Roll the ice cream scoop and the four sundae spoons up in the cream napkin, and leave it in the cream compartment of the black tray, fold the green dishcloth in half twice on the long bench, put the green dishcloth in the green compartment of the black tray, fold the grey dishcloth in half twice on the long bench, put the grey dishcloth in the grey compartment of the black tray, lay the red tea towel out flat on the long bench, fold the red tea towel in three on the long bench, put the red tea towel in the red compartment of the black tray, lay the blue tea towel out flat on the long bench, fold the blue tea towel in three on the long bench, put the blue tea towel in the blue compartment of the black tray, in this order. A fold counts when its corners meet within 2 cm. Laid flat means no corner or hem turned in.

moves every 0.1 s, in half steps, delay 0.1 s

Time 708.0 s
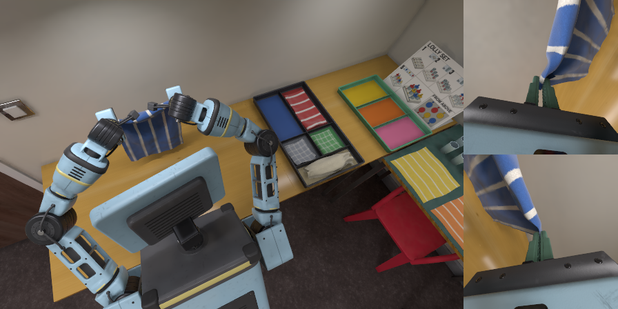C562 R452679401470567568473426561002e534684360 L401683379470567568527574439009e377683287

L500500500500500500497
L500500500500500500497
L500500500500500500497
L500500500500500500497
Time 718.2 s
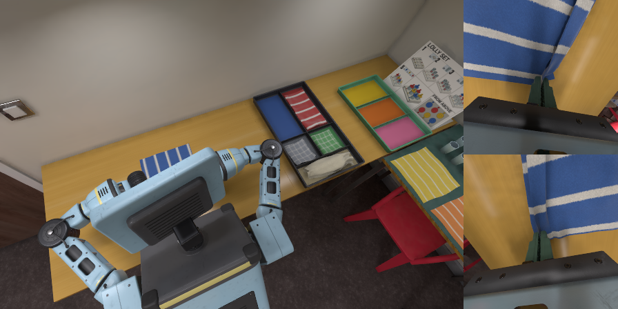C562 R480778341503600494459507591002e550726372 L421777328506599489540487409003e358724286

hold
R498500499502500501500 L498506499502500501500
R500500496 L499502497504500501500
R503500493504500501500 L501500492505500504500
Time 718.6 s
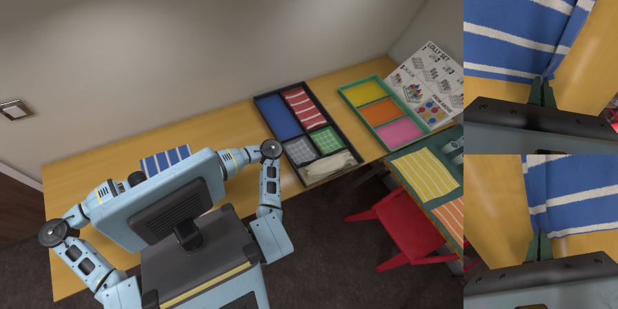C562 R480778341503600494459506591002e550726372 L422777328505599489541488409003e358723286

R504498489506500502500 L502498488507500505500
R506500485506500502500 L504500484507500503500
R505502482504498501500 L507504481506500502500
R507502483504500501500 L508504479506500502500
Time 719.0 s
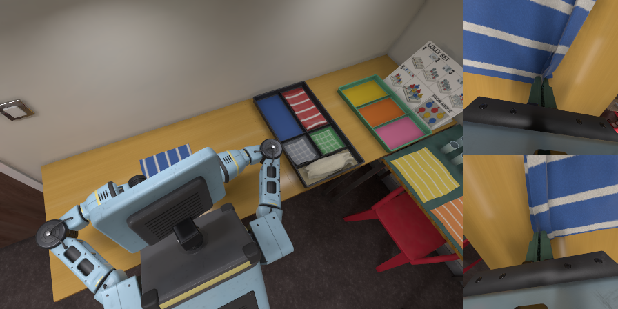C562 R481778339501600498459503591002e550725372 L422777326503600494541493409003e357723285

R508502484504500501500 L508504479506500502500
R508504484 L507506481504500501500
R507504483 L507508481503500503500
R506504485 L508508484
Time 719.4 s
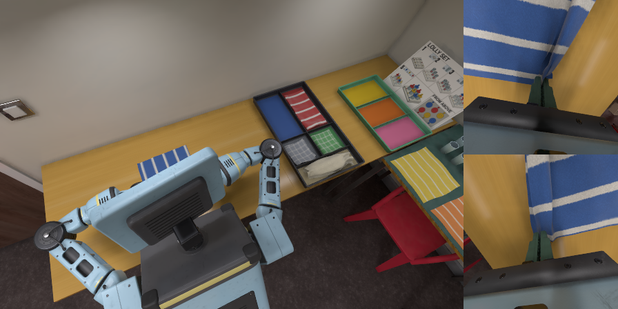C562 R482779335500600500459500591002e550725372 L424777322501600499541498409003e357723283

R504502489 L507506488502500501500
L503506493
R501500498
L501506498
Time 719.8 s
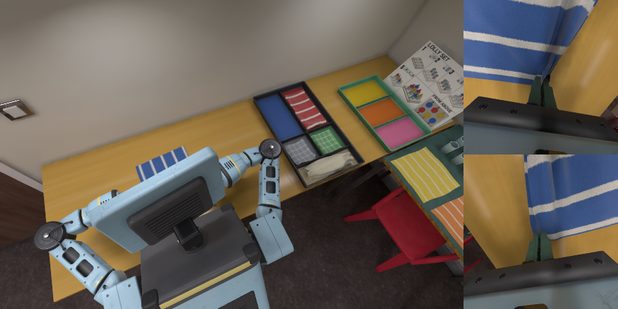C562 R483779333500600500459500591002e549726372 L425778320500600501541501409003e357722283

hold
hold
L501500498494500498500
L500492500491502496500e505492504
L501484503487502495500e503486503
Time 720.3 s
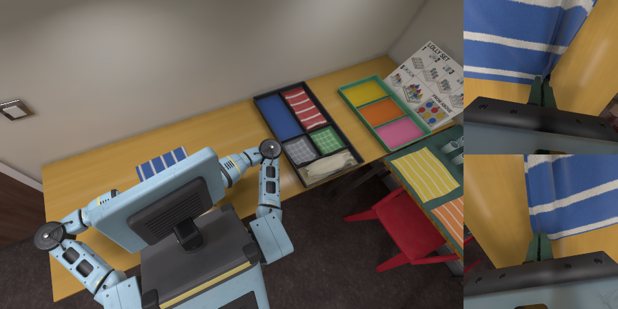C562 R483779333500600500459500591002e549726372 L425777319501600499541498409003e357723283

L503476503485502494500e509490510
L501474503481500493500e507494509
L499476502479500492500
L501476503479500492500
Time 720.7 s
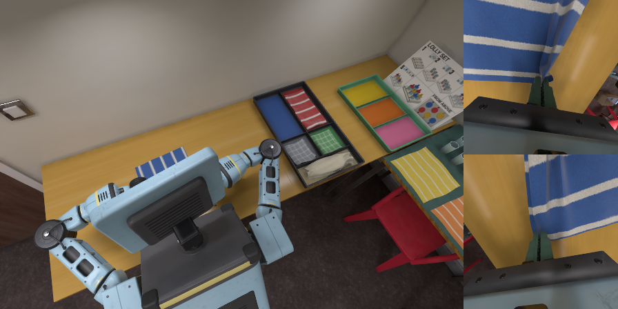C562 R483779333500600500459500591002e549726372 L425773320506599486540485410003e358720285

L502478501479500492500
L501484498483500493500
L501490498487500495500
L501494498493500497500
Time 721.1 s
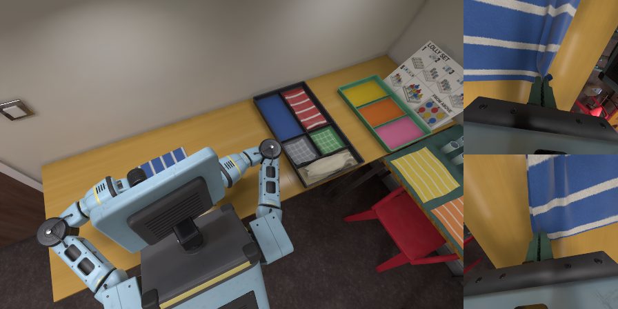C562 R483779333500600500459500591002e549726372 L426768320511596473539471412003e359720287

hold
hold
hold
L499502502500500500514
L499504504
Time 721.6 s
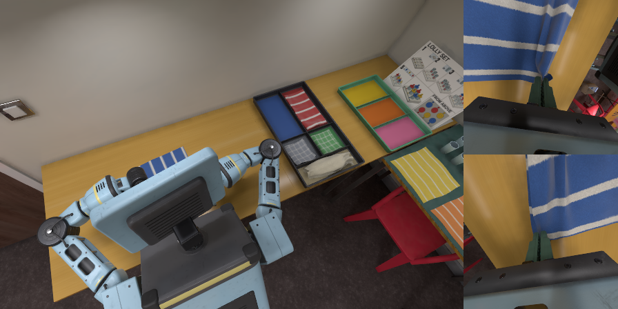C562 R483779333500600500459500591002e549726372 L426768320512595471538469413003e359721287

L500502506
L500502506500498500509
L499502504
L499500504503500499500
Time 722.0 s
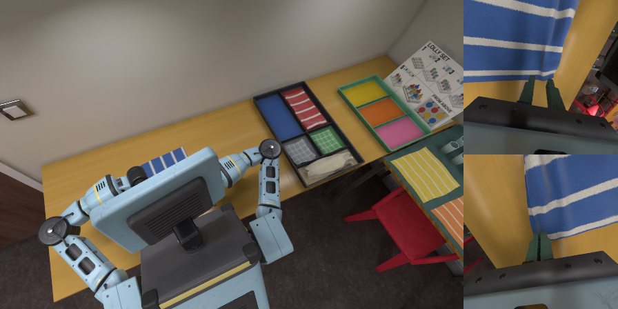C562 R483779333500600500459500591002e549726372 L426768321512595471539469413026e360721288

L497490501504500500500
L496480499507500503507
L498468495510500506500
L497460490512500507503
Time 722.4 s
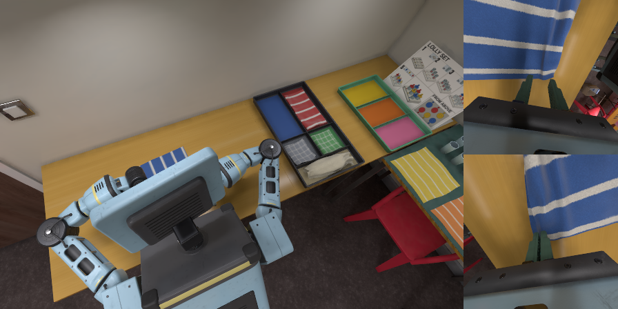C562 R483779333500600500459500591002e549726372 L425767321512596474539472412033e359720287

L496458488515500506500
L495458485515500506503
L495460481514500508500
L493462478512500507500e490468475
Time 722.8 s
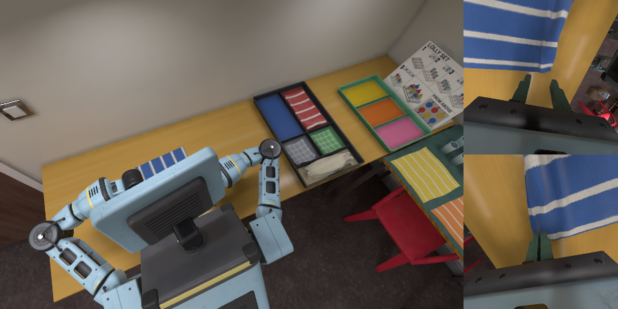C562 R483779333500600500459500591002e549726372 L424758319507599485540483410039e358714283

L494468483511500504500
L497476486507500503500
L497488492504500501500
L499496497502500501504
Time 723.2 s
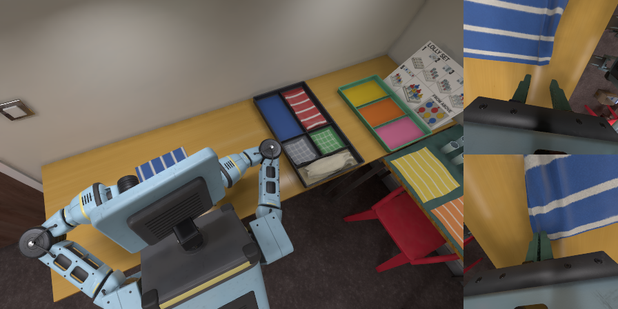C562 R483779333500600500459500591002e549726372 L423751315503600493541493409039e356708279

hold
L502500501500500500497
hold
hold
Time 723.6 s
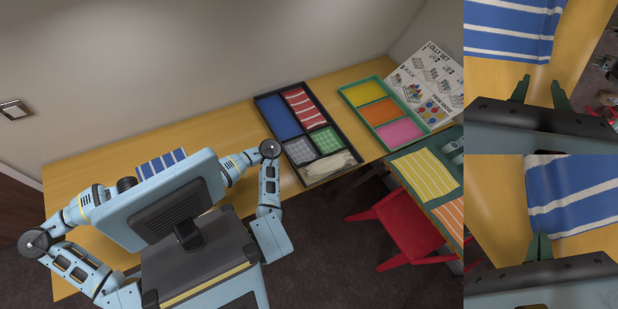C562 R483779333500600500459500591002e549726372 L423750314503600494541494409041e356708278

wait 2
R500502500
hold
R500502500
R501502498500500500515
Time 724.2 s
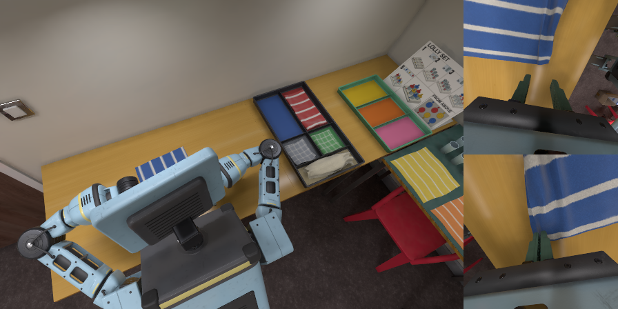C562 R483779333500600500459500591002e549726372 L423750314503600494541494409040e356708279

R501502496500500500506
R502502494500500500506
R502500494
R502498494500500500510
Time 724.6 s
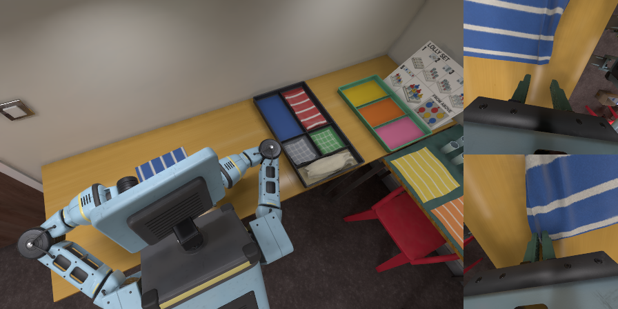C562 R484780332500600500459500591012e549726372 L423750314503600494541494409040e356708279

R502500494
R502500494500500500506
R504500495
R504500495500500500505
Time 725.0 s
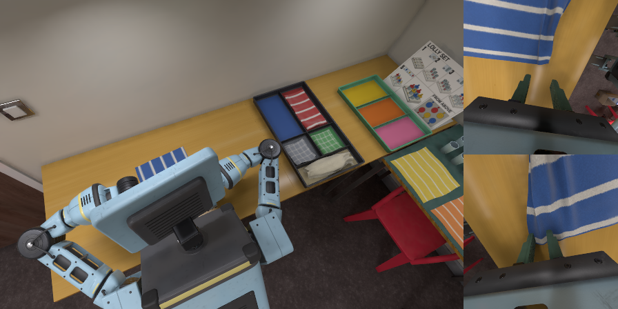C562 R484779331500600500459500591023e549726373 L423750314503600494541494409040e356708279

R502500494
R502500494500500500505
R502500494
R501500496
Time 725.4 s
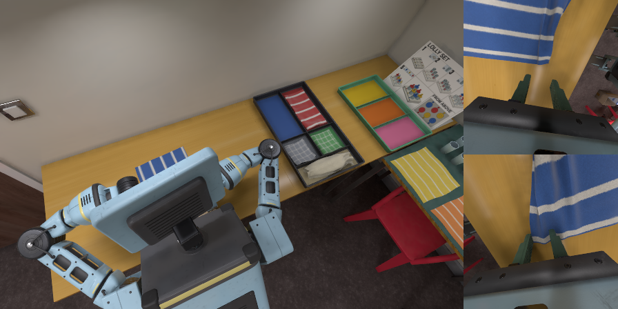C562 R485779330500600500459500591033e549726373 L423750314503600494541494409040e356708279

hold
hold
R500488500 L494506515
R500474500500500500505 L487512529504500501500
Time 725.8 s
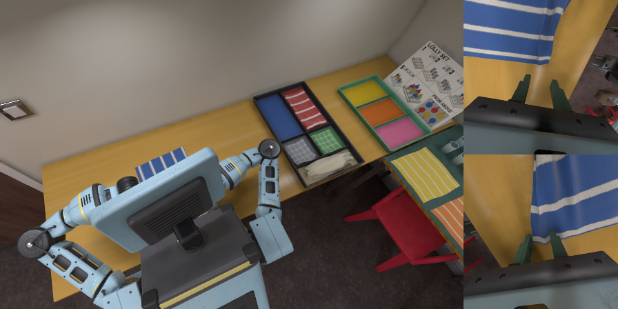C562 R485779329500600500459500591033e548726373 L423750315503600494541494409040e356708279

R497462503 L481520542507500505500
R493456506499500502500 L478524551509500505500
R486462520 L479524554
R477472536 L480520550504500501500e503510510
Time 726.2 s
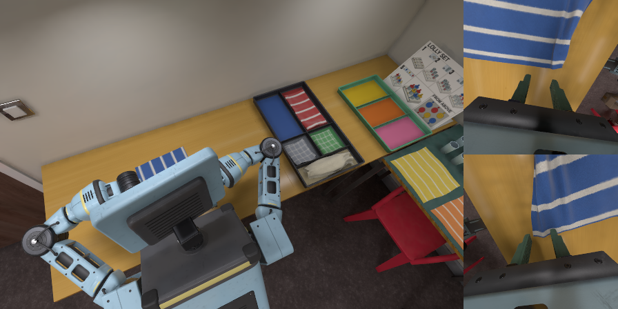C562 R484771330499600500459500591038e548722372 L419755324500600498541499409040e357711280

R470482550 L483518545e505508510
R465488557 L482518540e505508510
R466492560 L485516539
R466494560 L487514540
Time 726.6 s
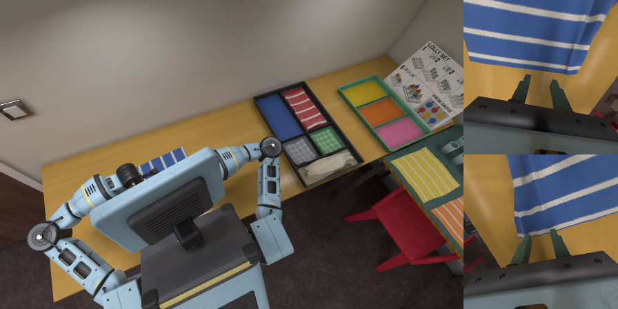C562 R477767341499600499459500591038e548720372 L415759334500600499541499409040e358713283

R468496560 L487514538
R469494559 L486512537
R467492558e483490500 L484512537
R465490562502500501504 L484512535
